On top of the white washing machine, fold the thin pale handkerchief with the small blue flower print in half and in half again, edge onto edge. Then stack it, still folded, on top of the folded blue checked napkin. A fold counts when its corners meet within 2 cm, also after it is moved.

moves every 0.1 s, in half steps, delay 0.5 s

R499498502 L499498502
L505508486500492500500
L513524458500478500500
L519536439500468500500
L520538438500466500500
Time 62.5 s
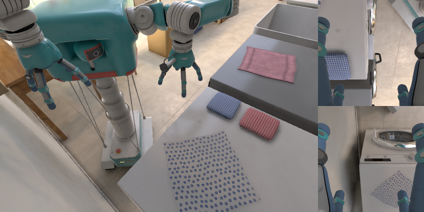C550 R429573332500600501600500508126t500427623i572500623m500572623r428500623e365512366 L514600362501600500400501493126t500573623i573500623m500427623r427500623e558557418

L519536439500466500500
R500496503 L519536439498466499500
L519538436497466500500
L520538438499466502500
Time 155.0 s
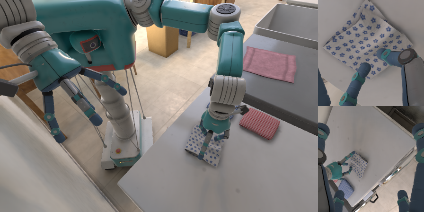C550 R464564300547581465453557567126t500427623i573500623m500573624r427500623e376541349 L537627320501600500585500448016t500520624i592500611m500490623r407500611e550562391

L506526508
L505524507
L505522507
L502518504
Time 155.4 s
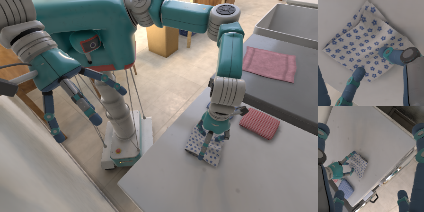C550 R464564300547581465453557567126t500427623i573500623m500573624r427500623e376541349 L537629321500600500585500448034t500524624i596500609m500477623r405500609e550563392

L500514503
L500512503
L499510502
L500506500
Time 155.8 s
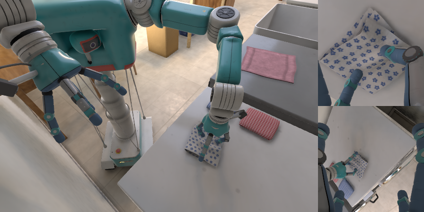C550 R464564300547581465453557567126t500427623i573500623m500573624r427500623e376541349 L539635322500600500585500447039t500526624i596500608m500473623r403500608e551565392

hold
hold
hold
L499498502
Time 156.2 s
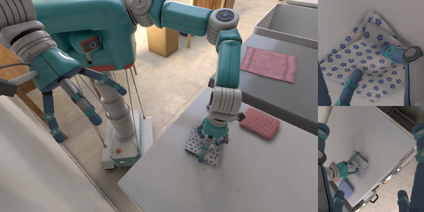C550 R464564300547581465453557567126t500427623i573500623m500573624r427500623e376541349 L539639323500600500585500447040t500526624i596500608m500473623r404500608e551567393

L499500502
hold
L500500503
L500502503
L500502503
L497502503
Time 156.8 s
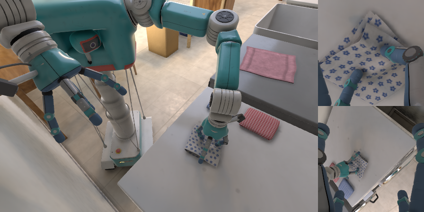C550 R464564300547581465453557567126t500427623i573500623m500573624r427500623e376541349 L539640323500600500585500447040t500526624i596500608m500473623r404500608e550568392

L488502508500502500500
L478502516500506500500t500501499
L466502523500510500500
L456502528500512500500
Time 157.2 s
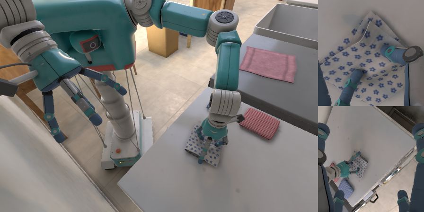C550 R464564300547581465453557567126t500427623i573500623m500573624r427500623e376541349 L539641323500600500585500447040t500526624i596500608m500473623r404500608e550568392

L451500531502514501500t500499500
L450502533502514501500m500503499
L450502533502514501500t500494498i498500502m500509497r502500502
L448502534502514501500t500490497i495500504m500515495r505500504
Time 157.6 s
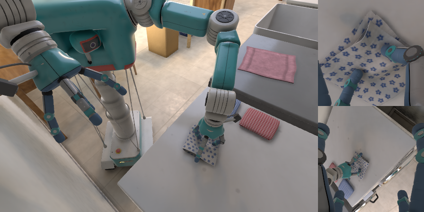C550 R463564300547581465453557567126t500427623i573500623m500573624r427500623e376541349 L536641325501600500583499445041t500527623i596500608m500473623r404500608e551568393

L451502531500514500500i493500505m500512496r506500505
L454500528500512500500t500504502i500500499m500492503r500500499
L462500525502510501500t500508503i505500496r496500496
L470500519502508501500t500509503i505500496
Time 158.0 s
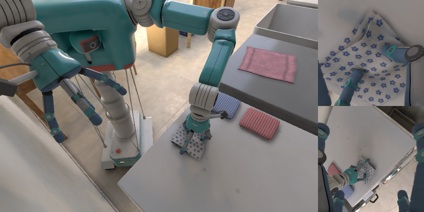C550 R463564300547581465453557567126t500427623i573500623m500573624r427500623e376541349 L527641330501600500578499438040t500527623i596500608m500474623r404500608e552567395

L480502514502506501500t500506502i503500498m500492502r497500498
L488504508t500504502m500493502
Lm500493501
Lt500501501m500494501
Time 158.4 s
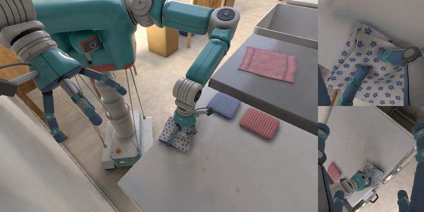C550 R463564300547581465453557567126t500427623i573500623m500573624r427500623e376541349 L515642337501600499571499429027t500522621i592500612m500482621r408500612e552567396

Lt500500501m500494502
hold
L497506503t500499500
L495506506503502503500
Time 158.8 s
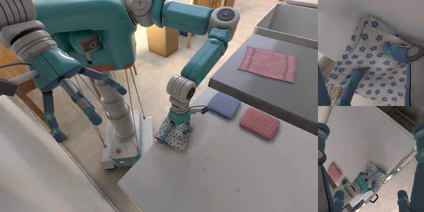C550 R463564300547581465453557567126t500427623i573500623m500573624r427500623e376541349 L512641339501600499568499427040t500529623i597500608m500476622r403500608e552567396

L492506506t500499500
L495502506t500499500
L496498505m500496501
L499488504t500499500
L499482504t500499500
L499484502m500501500
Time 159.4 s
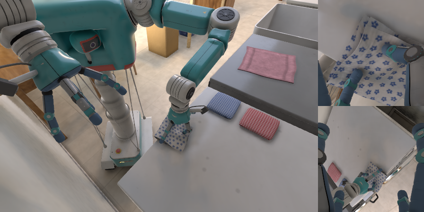C550 R463564300547581465453557567126t500427623i573500623m500573624r427500623e376541349 L511641339500600500568499427042t500528624i596500608m500473623r404500609e552567396

Lm500503499
hold
hold
L488486508491496492500t500501500m500499500
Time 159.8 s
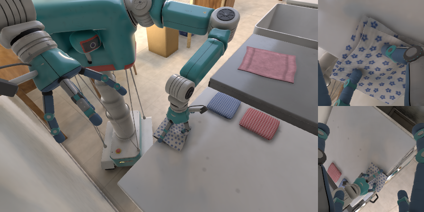C550 R463564300547581465453557567126t500427623i573500623m500573624r427500623e376541349 L510641339500600500568500427043t500528624i596500608m500472624r404500609e552567396

L473478516483492483500t500506500m500494500
L462480522480490480500
L456488525480490477500m500496500
L458498524479486476500
